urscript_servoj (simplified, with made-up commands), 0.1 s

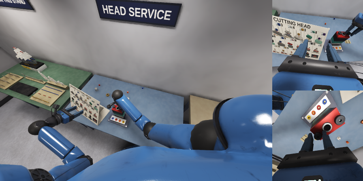R joints -31 18 89 0 -107 94, 476 24 993, 0 0 -100, 89 46 0, 33. L joints 42 5 110 56 -99 113, 491 341 1102, 61 -55 -57, -67 -74 0, 64. Torso joints 828. Base. Camera 102 -18 1745, 58 -14 -80, -24 -97 0
right: servoj([-0.5458, 0.3162, 1.5541, -0.0015, -1.8689, 1.6378])
right: rq_move(165)
left: servoj([0.7334, 0.0818, 1.9126, 0.9712, -1.7339, 1.9782])
left: rq_move(82)
set_torso([0.828])
set_base([0.000, 0.000, 0.0000])

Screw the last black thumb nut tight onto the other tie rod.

right: servoj([-0.5479, 0.3160, 1.5538, -0.0005, -1.8680, 1.1604])
set_base([0.000, 0.000, 0.0004])
